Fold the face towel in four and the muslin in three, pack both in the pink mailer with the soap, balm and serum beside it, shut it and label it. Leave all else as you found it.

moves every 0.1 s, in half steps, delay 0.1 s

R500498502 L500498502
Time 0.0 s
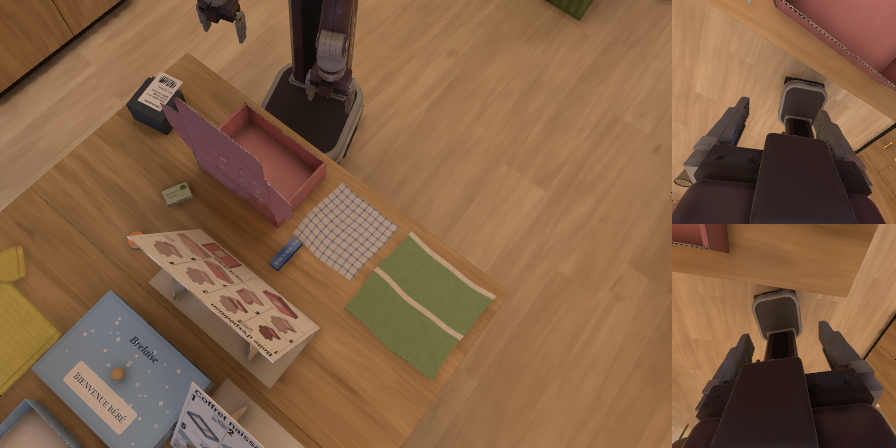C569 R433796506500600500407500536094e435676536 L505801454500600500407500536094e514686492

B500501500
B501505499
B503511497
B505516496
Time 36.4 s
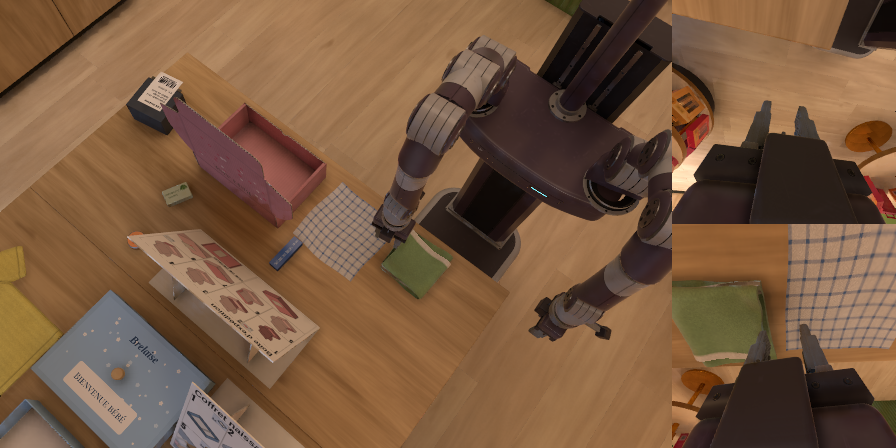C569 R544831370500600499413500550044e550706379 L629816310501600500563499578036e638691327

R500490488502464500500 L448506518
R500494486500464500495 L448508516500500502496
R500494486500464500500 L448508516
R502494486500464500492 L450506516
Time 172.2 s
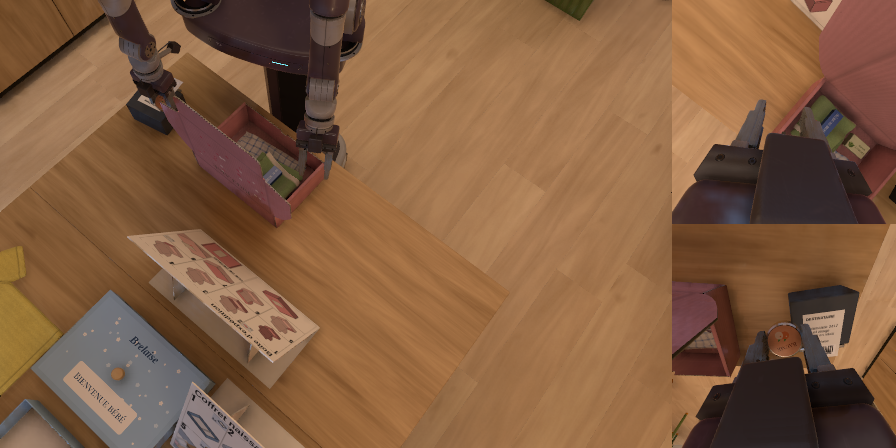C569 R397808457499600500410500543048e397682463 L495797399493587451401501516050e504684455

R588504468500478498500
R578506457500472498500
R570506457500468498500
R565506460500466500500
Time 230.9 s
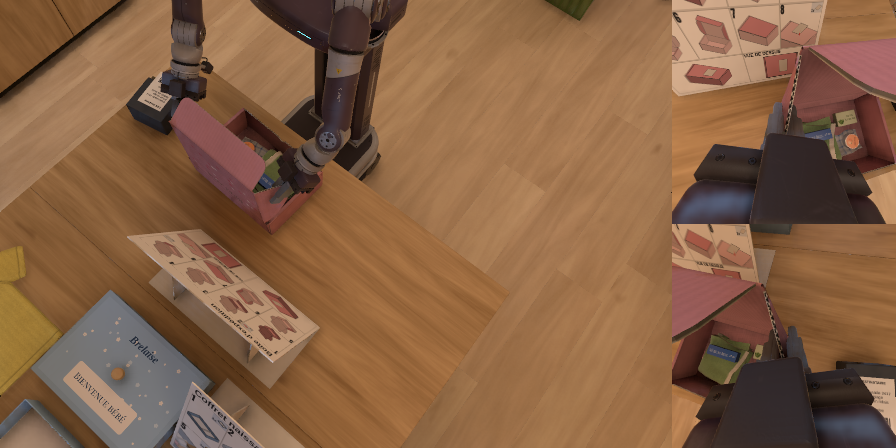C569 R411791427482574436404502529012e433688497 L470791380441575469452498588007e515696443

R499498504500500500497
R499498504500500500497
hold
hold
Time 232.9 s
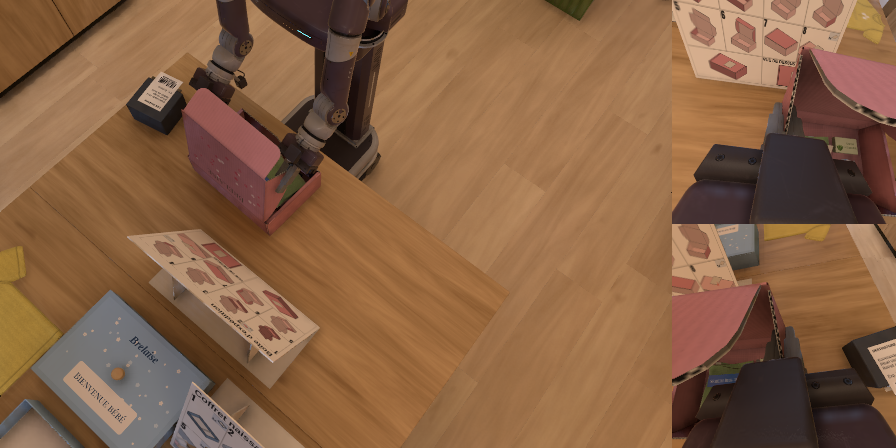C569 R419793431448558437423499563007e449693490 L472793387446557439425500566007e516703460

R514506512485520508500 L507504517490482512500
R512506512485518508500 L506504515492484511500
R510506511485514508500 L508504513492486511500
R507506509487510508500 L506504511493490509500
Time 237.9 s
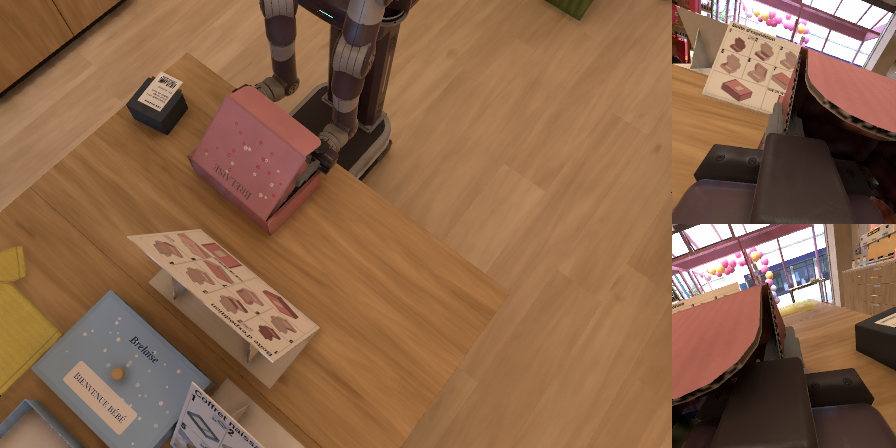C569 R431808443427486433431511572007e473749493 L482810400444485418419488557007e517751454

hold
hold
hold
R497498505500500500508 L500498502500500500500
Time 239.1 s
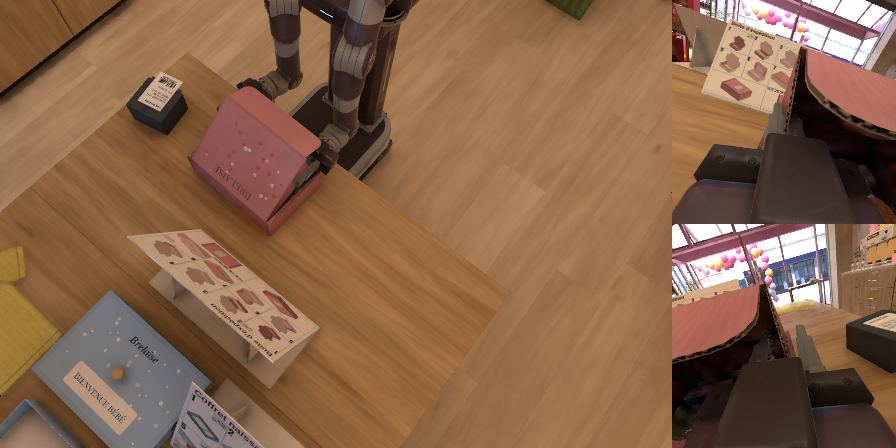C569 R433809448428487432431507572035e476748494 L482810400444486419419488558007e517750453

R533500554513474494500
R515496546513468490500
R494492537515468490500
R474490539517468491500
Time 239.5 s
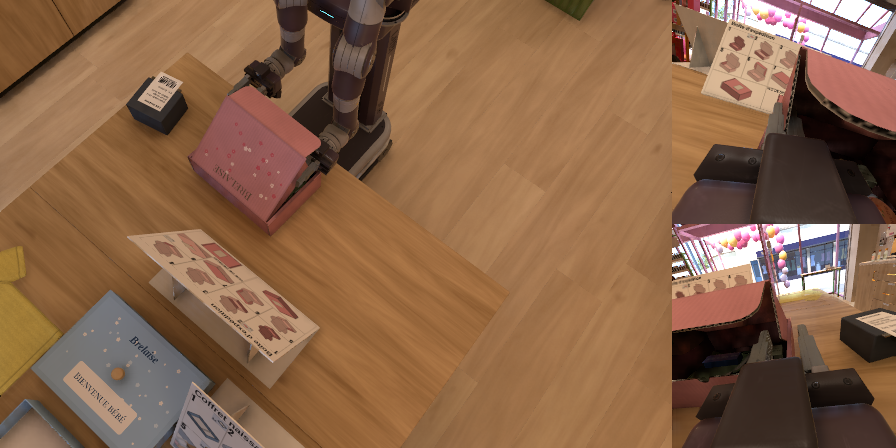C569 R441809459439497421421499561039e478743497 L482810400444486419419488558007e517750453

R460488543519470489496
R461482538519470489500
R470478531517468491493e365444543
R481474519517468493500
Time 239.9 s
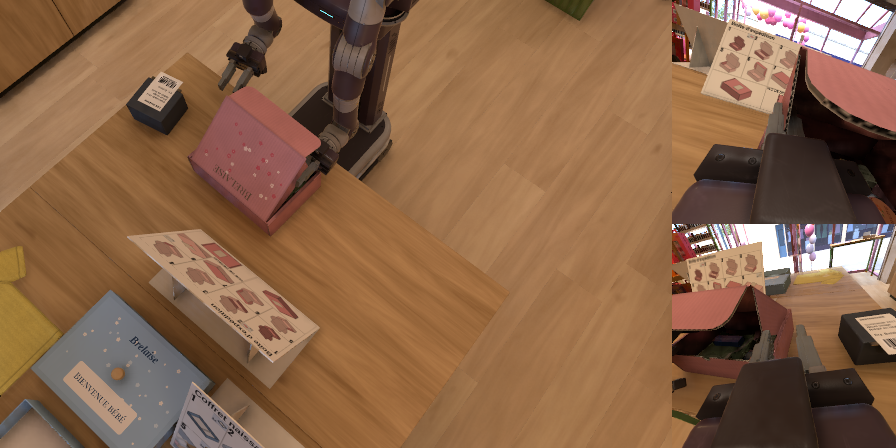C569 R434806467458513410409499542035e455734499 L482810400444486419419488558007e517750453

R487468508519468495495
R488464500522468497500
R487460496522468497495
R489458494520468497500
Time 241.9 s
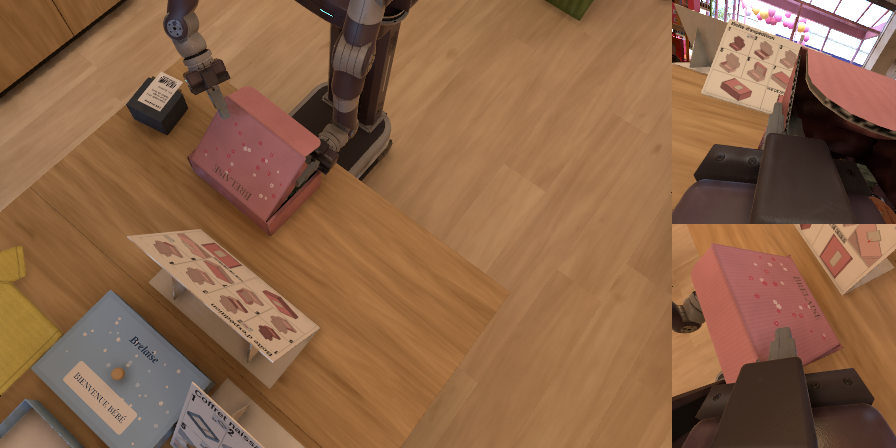C569 R440789433536574443416500446000e438694507 L482810400444486419419488558007e517750453

R504502497500500500500
hold
hold
R503504508
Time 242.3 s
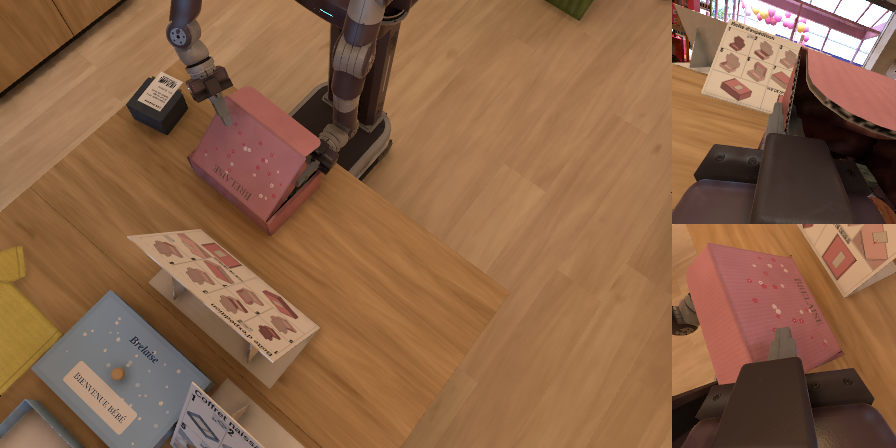C569 R441791430536575444416500445000e439696505 L482810400444486419419488558007e517750453

R506508511
R508508511
R506508511
R505508509
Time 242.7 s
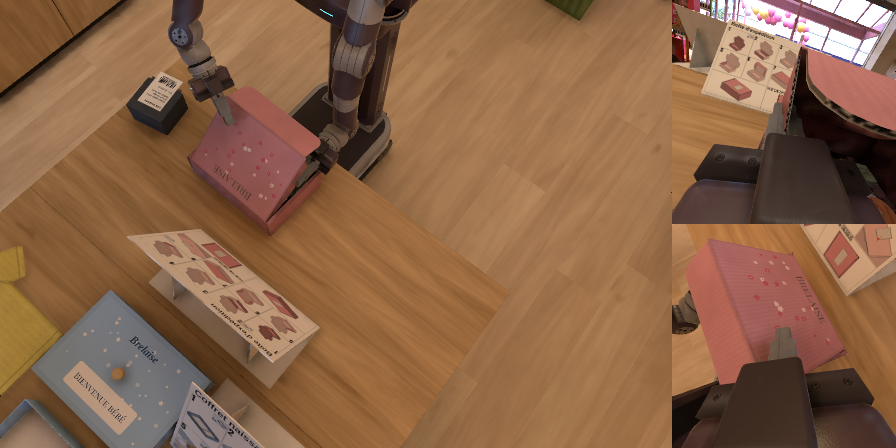C569 R442793432536574444416500445000e439696505 L482810400444486419419488558007e517750453

R505508509 L502498502498500500509
R505504507 L504498499
L506498499500498500514
L506498499
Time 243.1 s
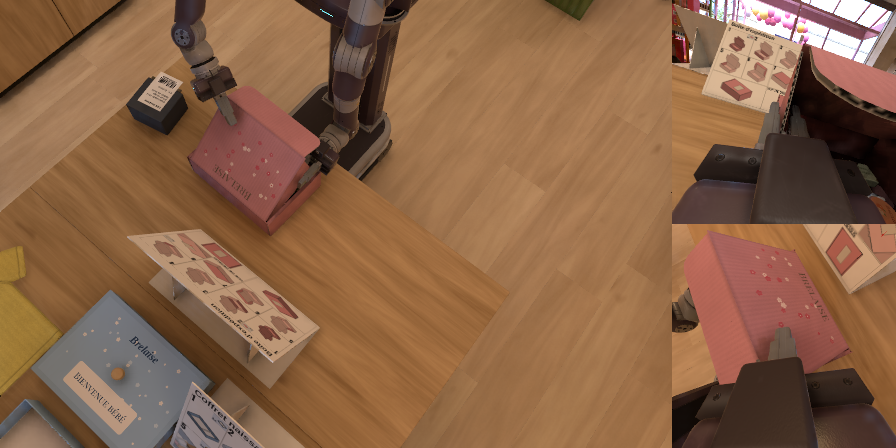C569 R443794433536574444416500446000e439696505 L482810400443486419419488558016e518751453

L506498499
hold
hold
hold
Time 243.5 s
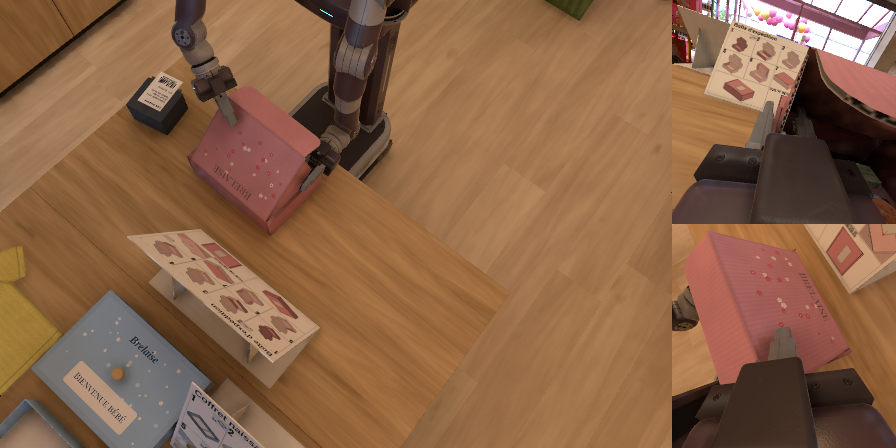C569 R443794433536574444416500446000e439696505 L483811399444486418419488557030e518751453

L511498517497500496504
L523500531496498490500
L533500543496496484500
L538500547495498483503
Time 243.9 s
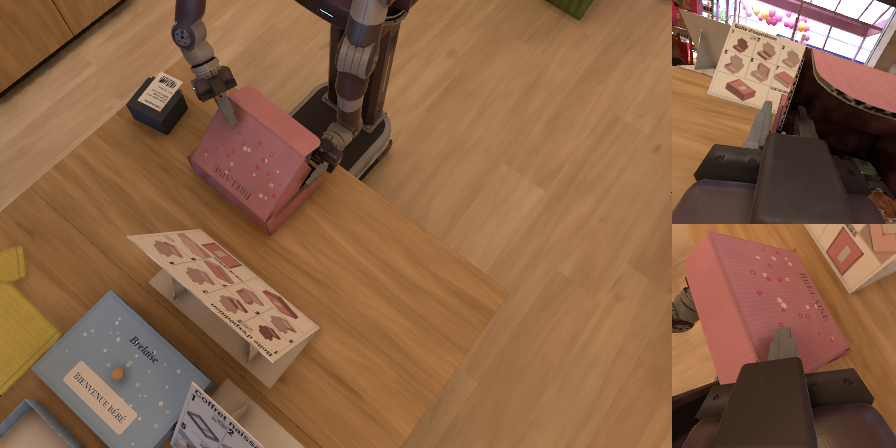C569 R443794433536574444416500446000e439696505 L486811402444487418418492557034e520750454

L540498548501510484500
L537494545510524486500
L535490529514530488500
L532488509514532486500
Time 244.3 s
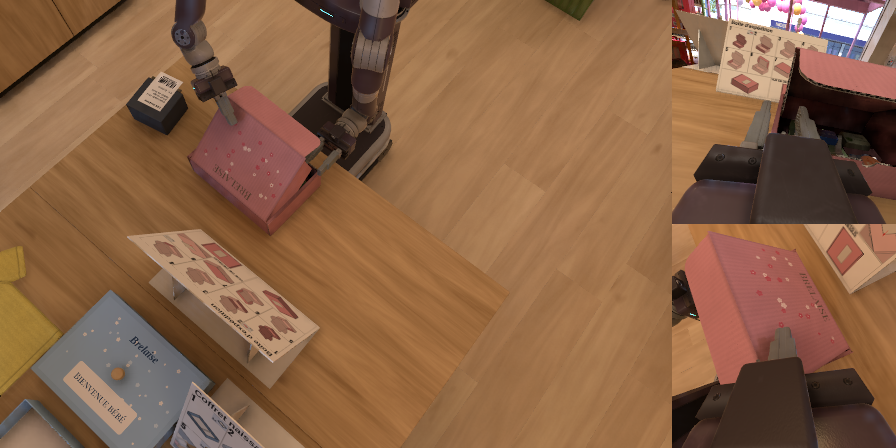C569 R443794433536574444416500445000e439696505 L493811411440494420420500560037e530745453

L539482490514532484500
L547476477515532481495
L543472475515528479500
L529468481516526475492
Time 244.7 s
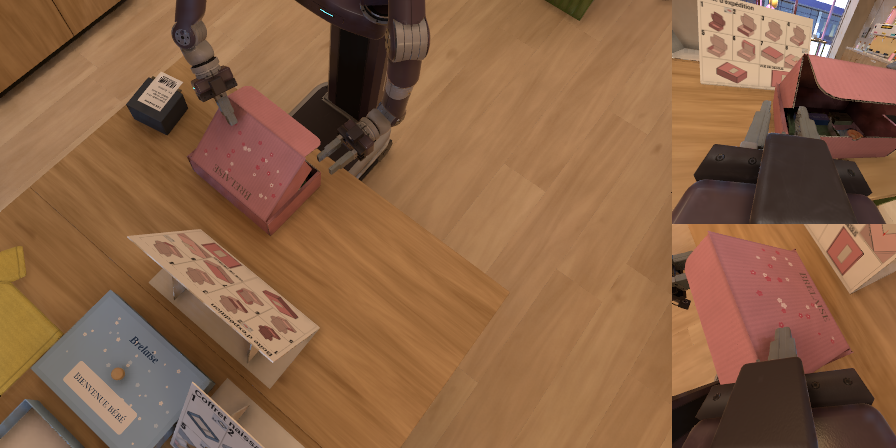C569 R443794433536574444416500445000e439696505 L502807411422512438438500578032e547732451

L515458490518520473500
L506446497517516469492
L500438500517514469500
L496438501517512469494
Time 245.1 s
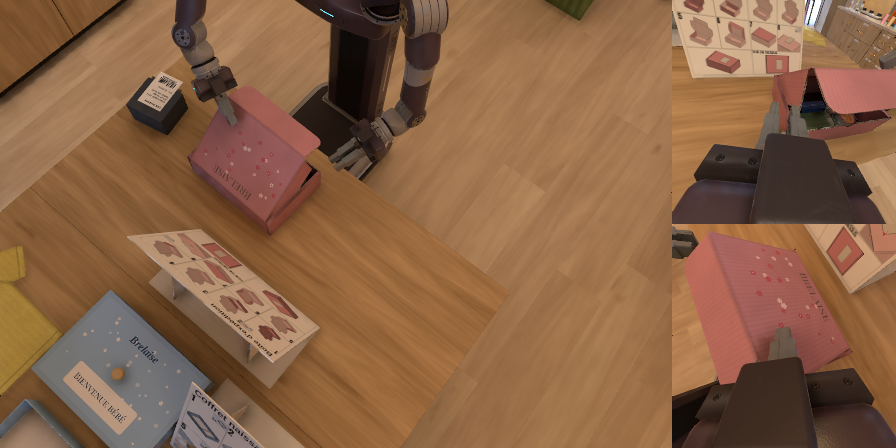C569 R443794433536574444416500445000e439696505 L506799408419534453450501587016e550713453

L489448506516502471500
L480458517514492475497e461428559
L461466538515482477500
L442472560513474480495
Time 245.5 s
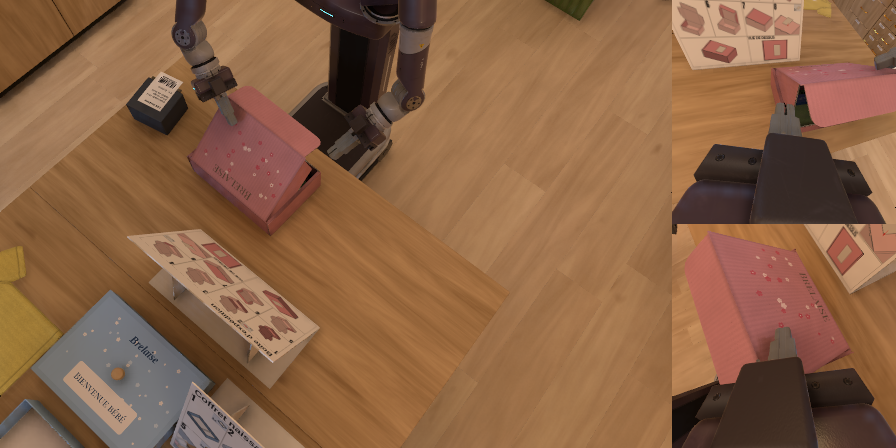C569 R443794433536574444416500445000e439696505 L504789409427555459451500587002e544694463

L435484567510472484500
L435496565508474489500
L440510558509476493500
L449518550507478495500
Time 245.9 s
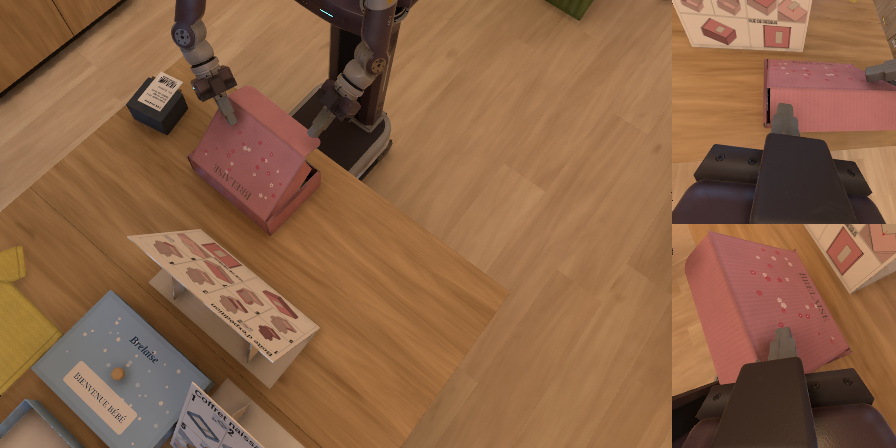C569 R443794433536574444416500445000e439697505 L491785422444567451434501575000e532686481

L459520539504484497500
L470516529502488498500
L484508517
hold
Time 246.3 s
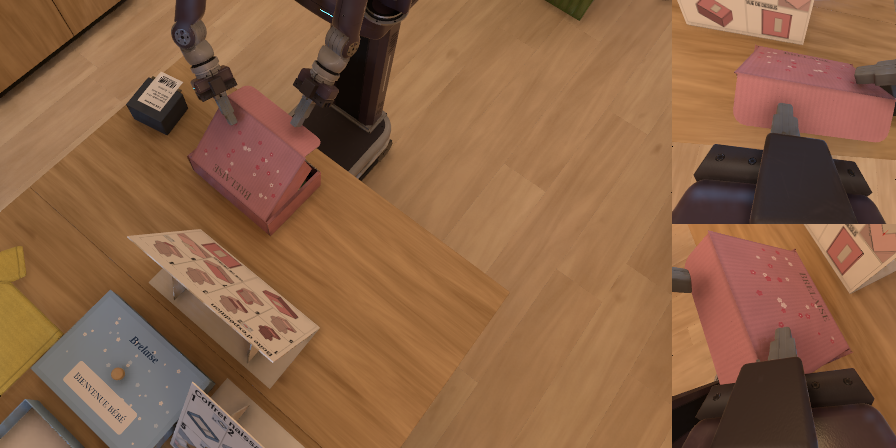C569 R443794433536574444416500445000e439696505 L482790430453570446425500566000e525686486

hold
hold
hold
L498504502e490500489
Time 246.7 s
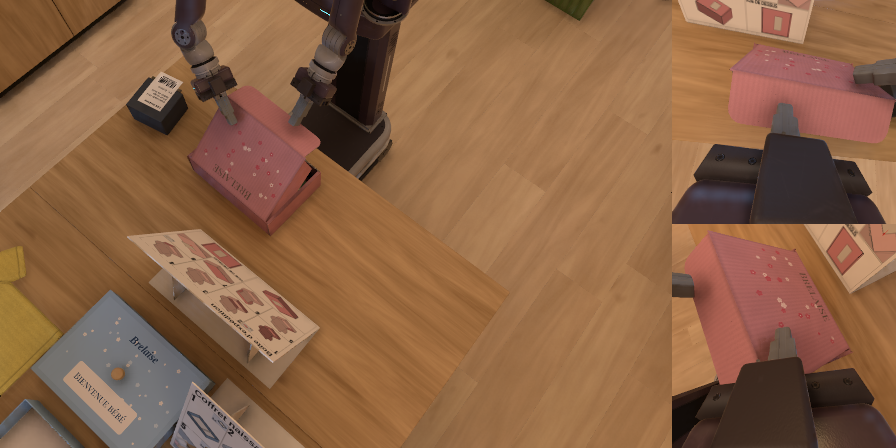C569 R443794433536574444416500445000e439696505 L481790431454570446425500566000e525686486

L498510500
Re500500500 L495516497e482508476
L495522497
R501500504e500502502 L496526499e477516469
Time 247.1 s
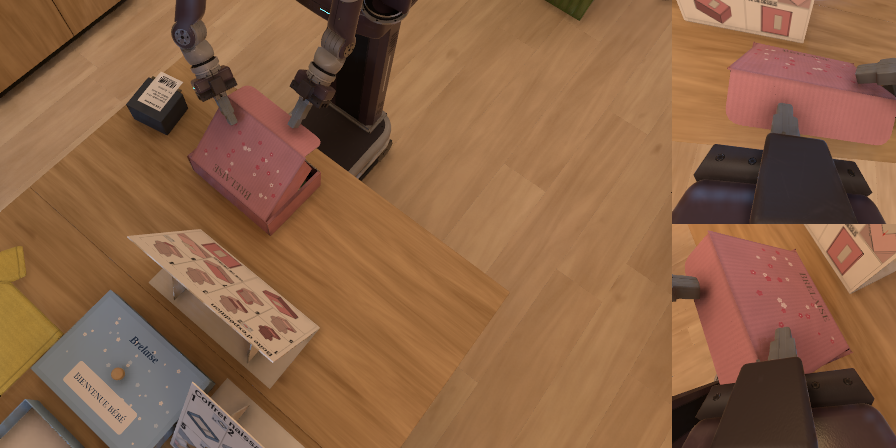C569 R443794433536574444416500445000e439696505 L481792430453570446425500566000e523687482

L498528500
R501500504 L500530502e480522473
L503530506
R503502504 L505532507
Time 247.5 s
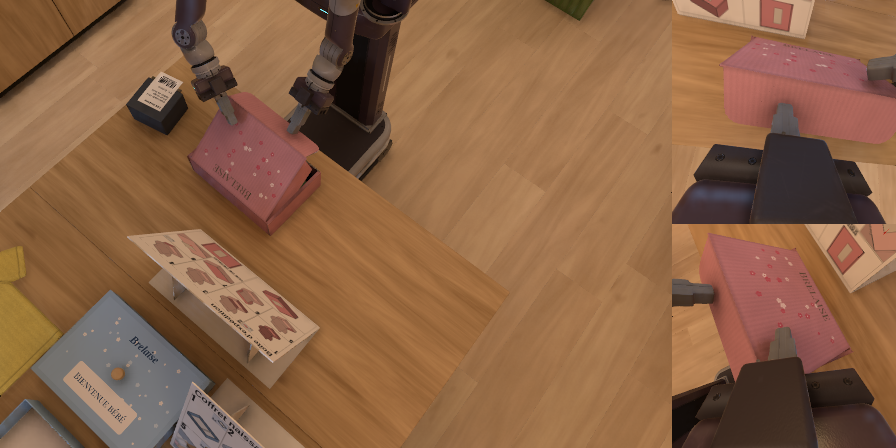C569 R443795434536574444416500445000e439697505 L480798429453570446425500566000e518691477

L505532507
R503504504 L503530506
R503506506 L501530504
R505510507 L498530498
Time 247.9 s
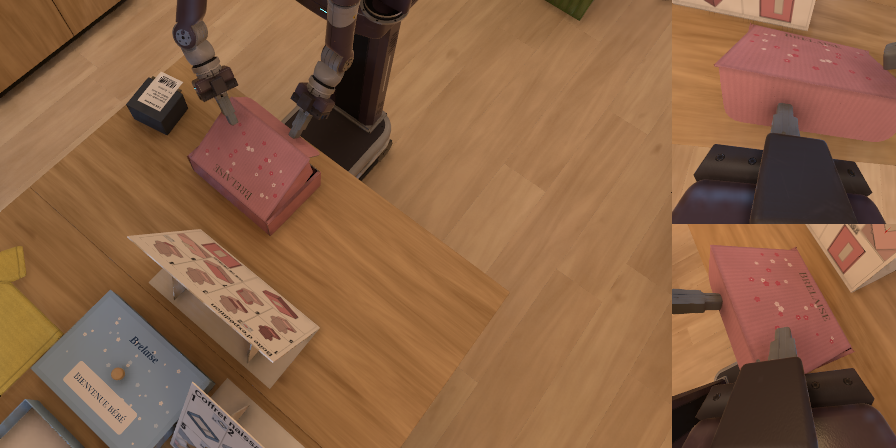C569 R444795434536574444416500446000e439697505 L481805431453570446425500566000e516697473

R505512509 L495530493
R507512509 L495528495
R507512509 L495522497
R507510509 L498516498
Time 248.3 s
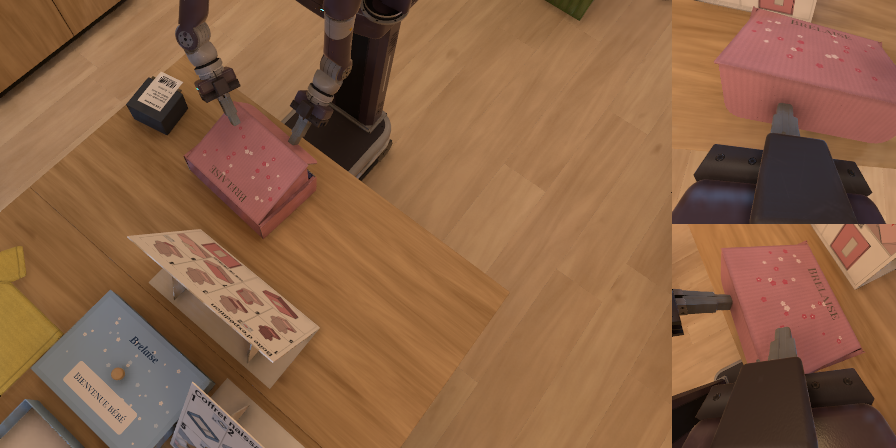C569 R445798435536574444416500446000e439698504 L480812429453570446425500566000e513703469

R505508507 L500512498
L500506500
R500500502
hold
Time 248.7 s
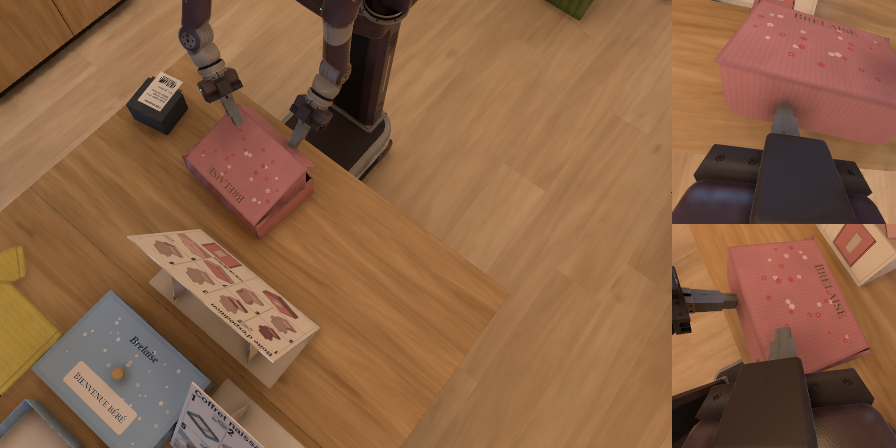C569 R446800436536574444416500446000e439699504 L480815429453570446425500566000e513706468

hold
R499498504
R497498509 L497500507 B501502500
R496498511 L496500511 B502504500
R496500513 L494500513 B503506500
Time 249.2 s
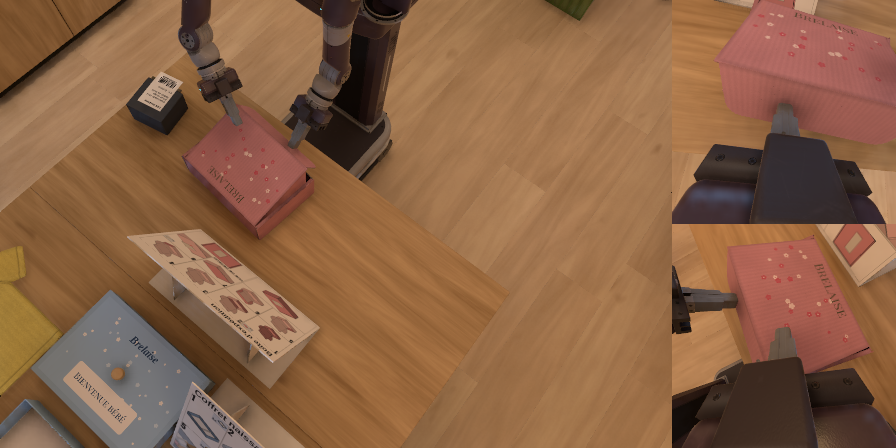C569 R445800437536574444416500445000e439699504 L480815429453570446425500566000e512706468

R495500517 L492500515 B503508500
R491500522 L491500520 B504511500
R490498524 L490498524 B505512500
R490498524 L490500526 B506513500
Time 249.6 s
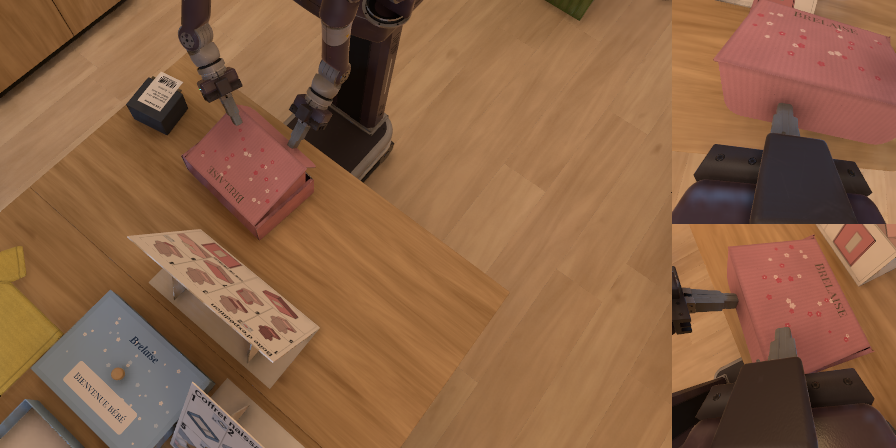C569 R445800437536574444416500446000e440698502 L479815429454570446425500566000e512706467

R488500528 L488500526 B506513500
R488500530 L486500526 B506514500
R488498530 L486498528 B506515500
R488498528 L486498528 B507514500
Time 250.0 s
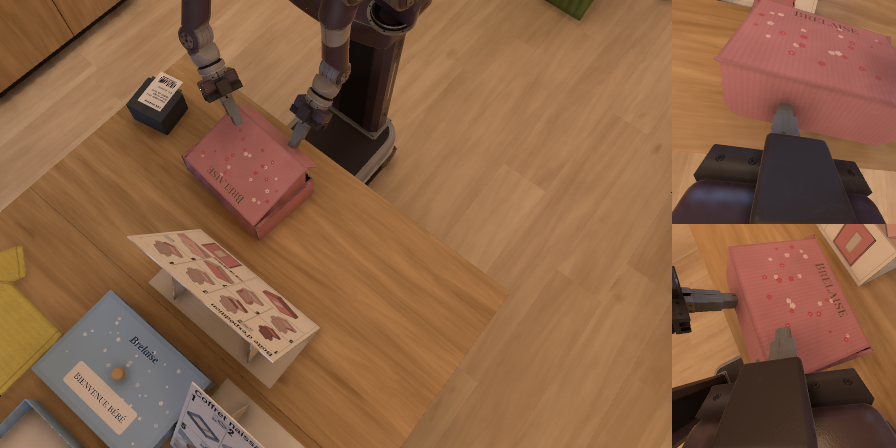C569 R446800437536574444416500446000e440697499 L480815429454570446425500566000e512706465

R488500526 L488500528 B507514500
R488500526 L488500526 B506513500
R490498524 L490500524 B505512500
R491496522 L491500522 B504510500
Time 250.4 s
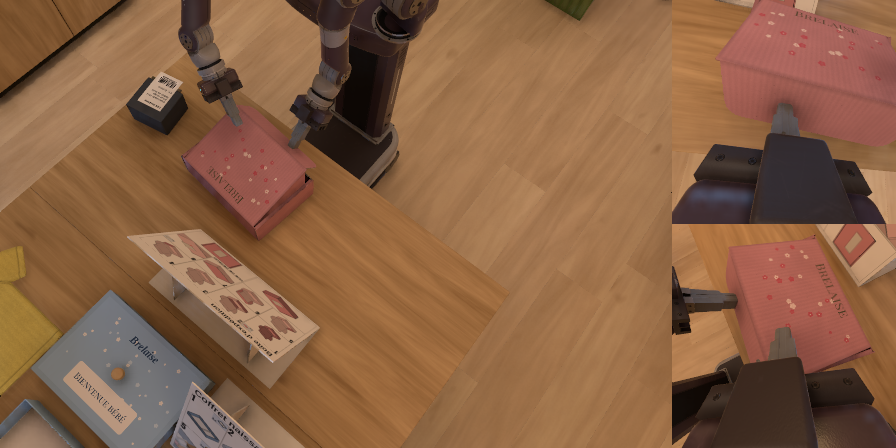C569 R445800436536574444416500446000e440696496 L480815429454570446424500566000e511705464

R493498519 L493500517 B504509500
R496500515 L494500515 B503507500
R496500511 L495498509 B502505500
L497498507
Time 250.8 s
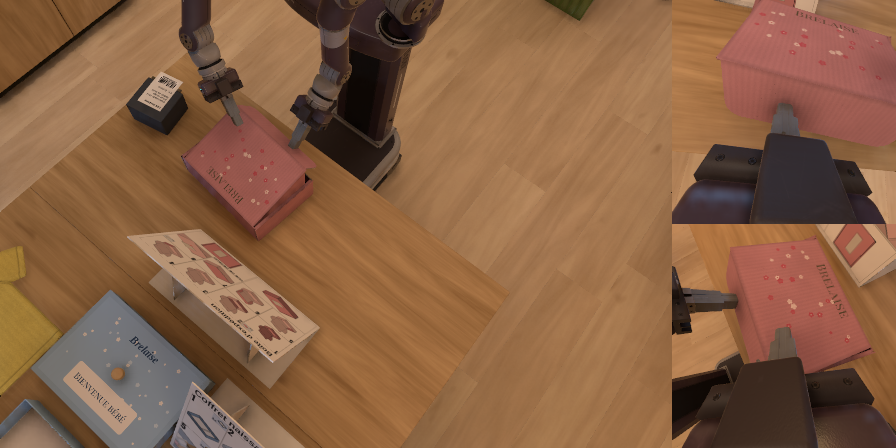C569 R446800436536574444416500446000e441695494 L480815429453570446425500566000e511706463

hold
hold
hold
hold
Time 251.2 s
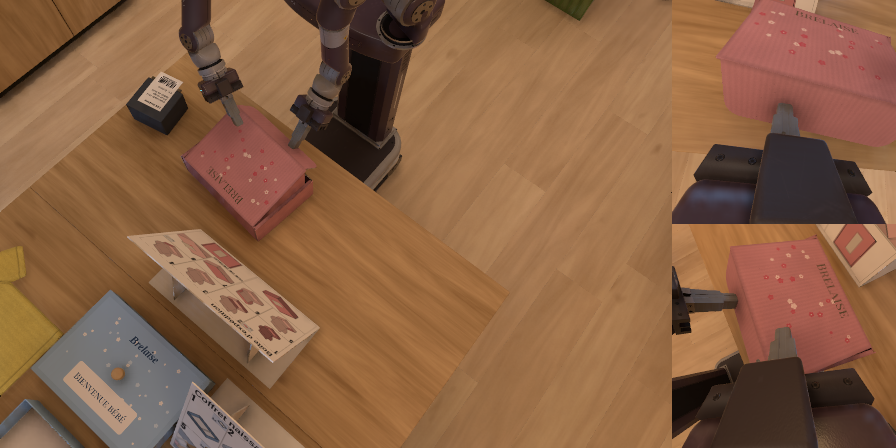C569 R446800436536574444416500445000e441695494 L480815429453570446425500566000e511705463

hold
R498498490500502502500
R496498476503504504500
R492498461503506504500
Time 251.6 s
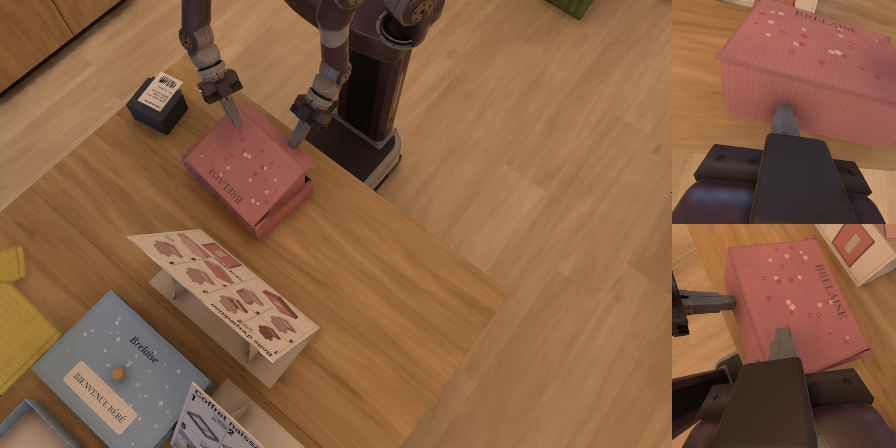C569 R445800435535575444416499446000e441695494 L480815429453570446425500566000e511705463

R488498447505508505500
R487500439505510507500
R484500436505510507500
R484500434505510507500
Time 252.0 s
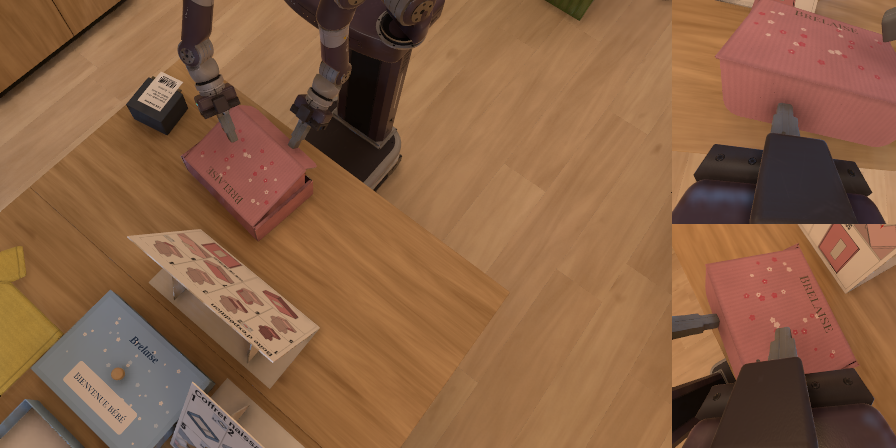C569 R443801425530578445413498450000e444697489 L480815429453570446425500566000e511705463

R483500432505510507500
R485504429505510507500
R487512427505508505500
R484520426505508505500
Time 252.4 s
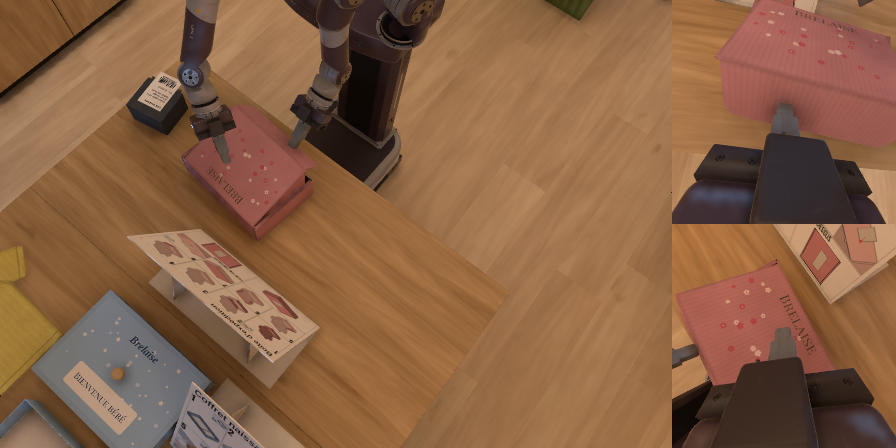C569 R439802408522582447410496457000e446702482 L480815429453570446425500566000e511705463

R484524426503508506500
R489528431503506506500
R492534436503506506500
R494540448503506504500
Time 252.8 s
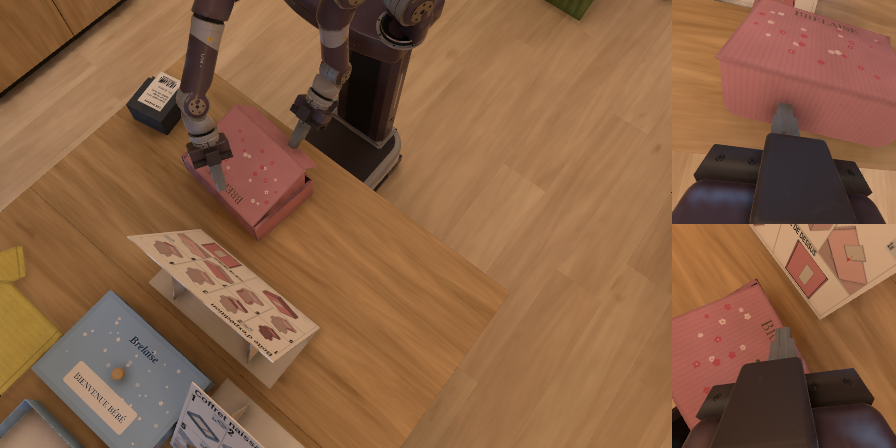C569 R437808392517585450408495460000e447716475 L480815429453570446425500566000e511705463

R496546462
R500552476500502502500
R506554487
R512542500
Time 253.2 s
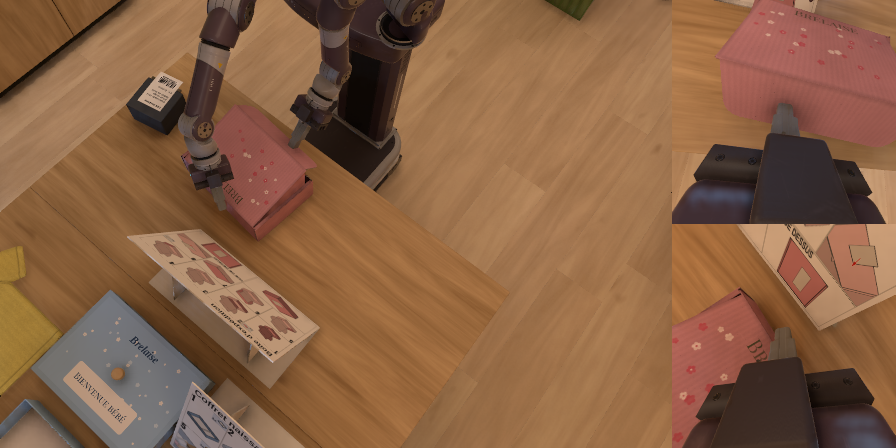C569 R436818385514586451408494462000e448734471 L480815429453570446425500566000e511705463

R516526510
R512510510
R505502507
hold
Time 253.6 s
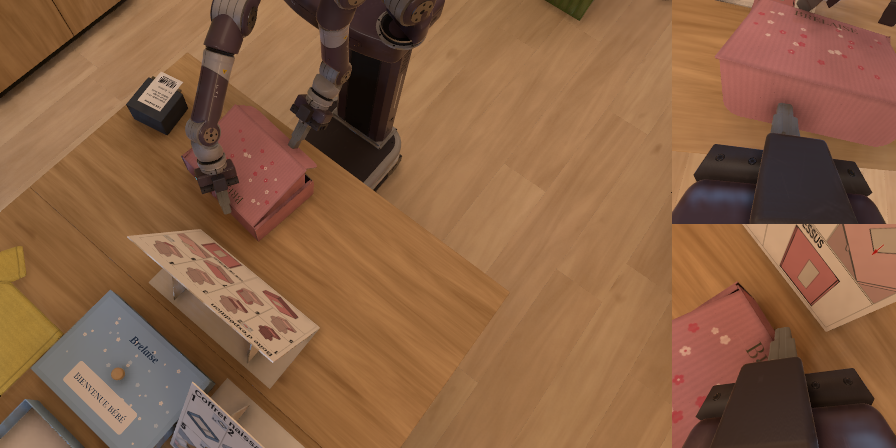C569 R438823385514586450407493463000e450738470 L480815429453570446425500566000e511705463

hold
L500502502
L500504500
L498502498
L495498495
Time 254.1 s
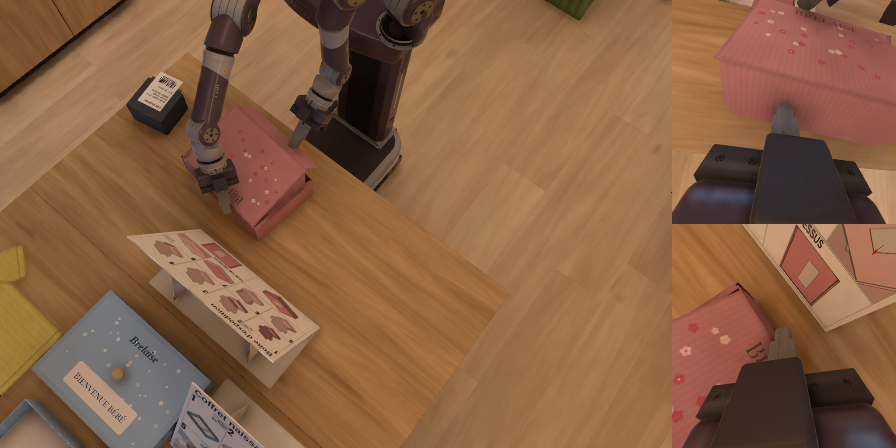C569 R438823385514586450407493463000e450738470 L480816429453570446425500566000e511706463

L493494493
L493490495
L495488495
L495488495
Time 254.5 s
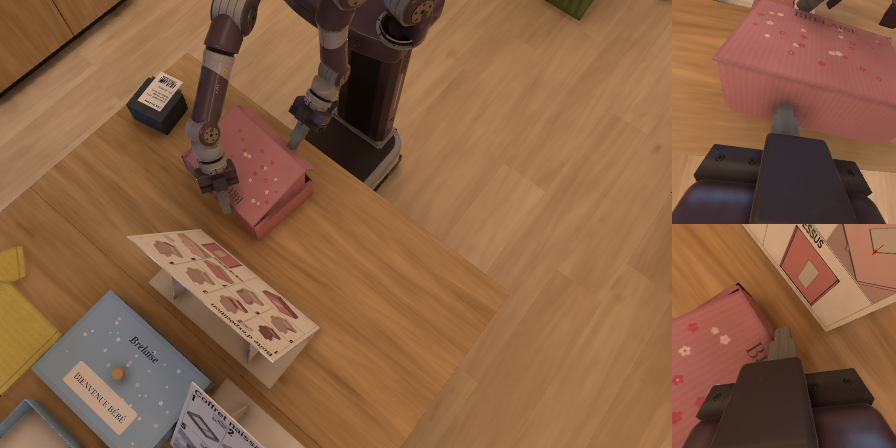C569 R438823385514586450407493463000e450738470 L479815428454571447425500566000e511705463

L493490493
L491490493
L493490495
L496492499
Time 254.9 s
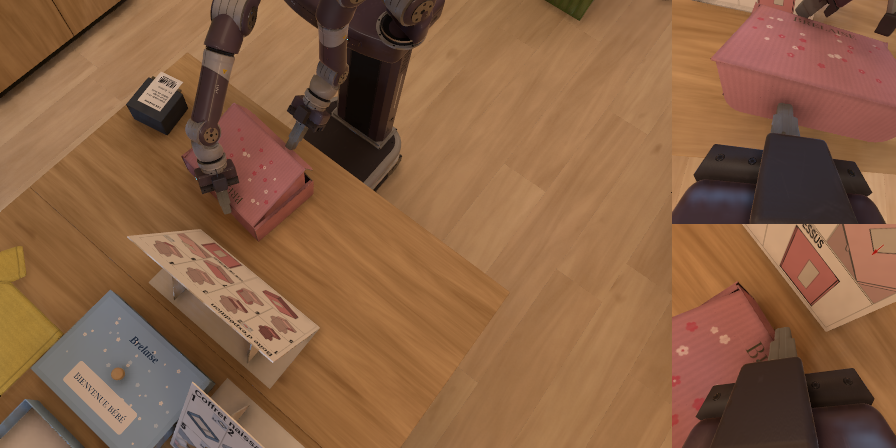C569 R438823385514586450407493463000e450738470 L478813427454571447425500566000e512704462

L496494499
hold
hold
hold
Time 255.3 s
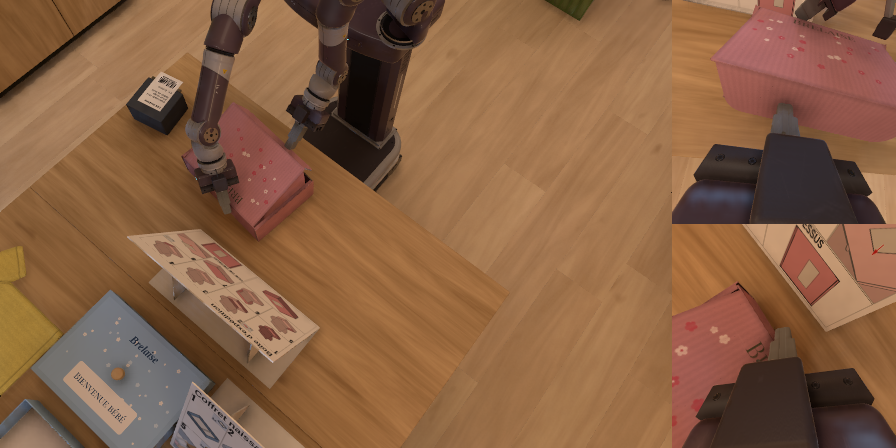C569 R438823385514586450407493463000e450738470 L478812427454571446425500566000e512703463

hold
L496494501
L496490499
L493488497
L493488495
L493490493
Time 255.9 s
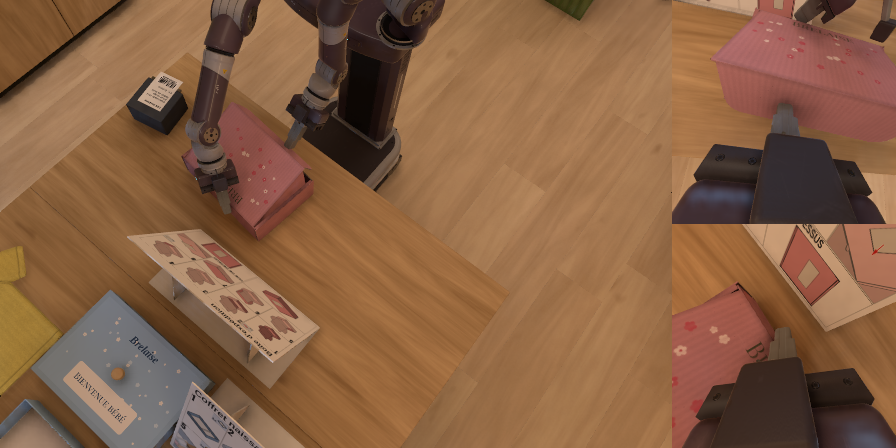C569 R438823385514586450407493463000e450738470 L477811426454571446425500566000e512702463

L491492493
L491494491
L491496491
L491498491
